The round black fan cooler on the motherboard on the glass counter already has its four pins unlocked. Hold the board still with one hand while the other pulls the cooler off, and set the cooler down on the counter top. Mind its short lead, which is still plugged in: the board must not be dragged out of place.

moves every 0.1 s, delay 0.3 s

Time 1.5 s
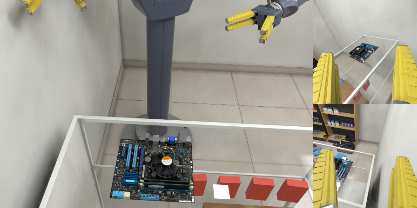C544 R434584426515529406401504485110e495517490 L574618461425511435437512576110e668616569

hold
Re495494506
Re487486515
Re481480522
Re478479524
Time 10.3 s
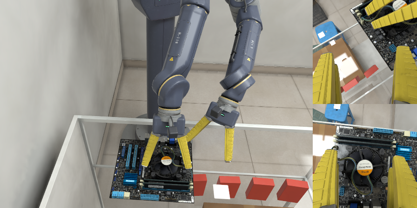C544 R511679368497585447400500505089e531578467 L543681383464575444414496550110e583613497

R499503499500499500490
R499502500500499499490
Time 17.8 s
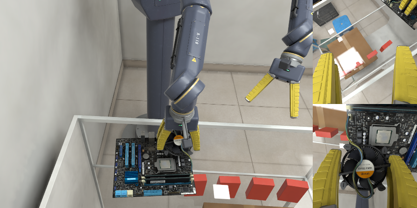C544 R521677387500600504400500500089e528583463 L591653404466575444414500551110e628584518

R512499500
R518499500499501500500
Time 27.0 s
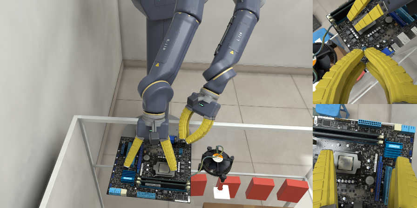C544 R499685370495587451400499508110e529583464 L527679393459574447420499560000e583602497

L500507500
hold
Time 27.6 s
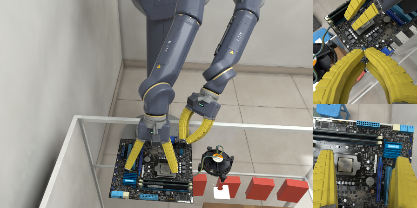C544 R500685369496587451400499507110e529584464 L527679392459574447420500560000e583602497

R495460510 L517459507500500500540
R492458514e500463514 L524459510500500500540e524460510
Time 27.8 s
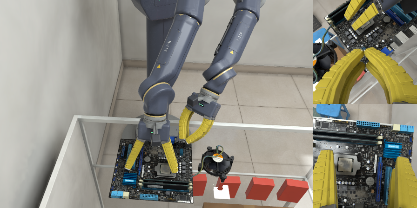C544 R500684369496587451400499507110e529584464 L528679393459574447420500560000e584602497

R490460518e499462515 L529463512500500500540
R488463523e499463517 L534468514500500500540
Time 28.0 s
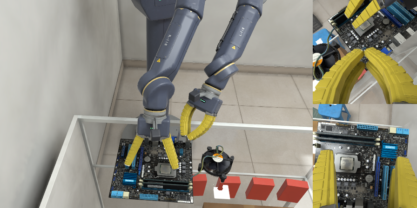C544 R500678369496587450400500507110e529579465 L529673393460574447420500560000e586596498

R487467525 L536473515501500500540
R488476523 L531480513501501500540
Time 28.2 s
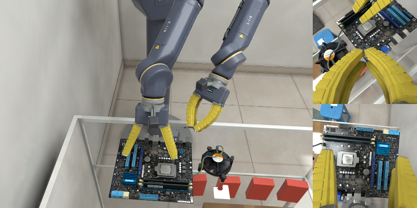C544 R498669372497587450400500507110e529571468 L534665395460574446420500560005e591588500

R490484517 L522486510500501500540
R495492509 L512493505500500500540
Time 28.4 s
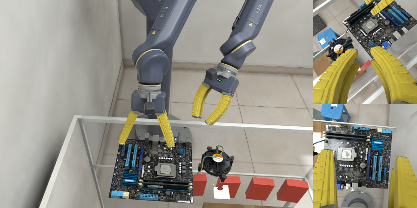C544 R495661377497587450400500507110e529563472 L541657398460574446420501560031e597580503

L504498501501500500538
L500501500
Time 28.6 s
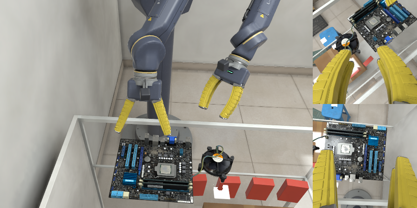C544 R493655382497587450400500507110e529557475 L548653402460574446420500560058e604576506

R500501500
hold
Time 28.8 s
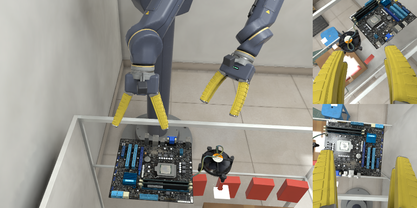C544 R491653384497587450400500507110e529555477 L551651403460574446420501560085e607575508

hold
hold
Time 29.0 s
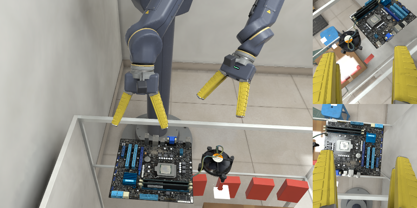C544 R491653384497587450400500507110e529555477 L551651403460574447420500560110e607575508

hold
hold
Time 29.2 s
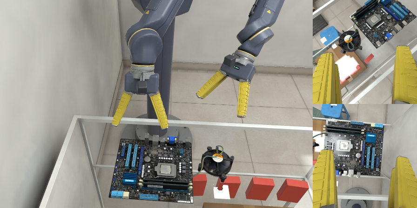C544 R491653384497587451400500507110e529555477 L551651403460574447420500560110e607575508

hold
hold
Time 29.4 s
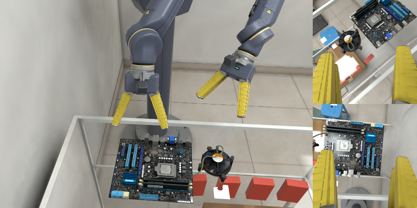C544 R491653384497587451400500507110e529555477 L551651403460574447420500560110e607575508

hold
hold
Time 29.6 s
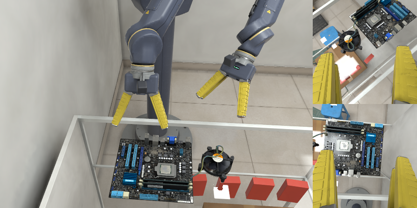C544 R491653384497587451400500507110e529555477 L551651403460575447420500560110e607575508

hold
hold
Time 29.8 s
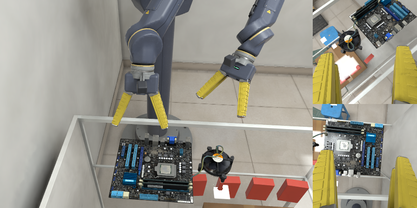C544 R491653384497587451400500507110e529555477 L551651403460575447420500560110e607575508

done
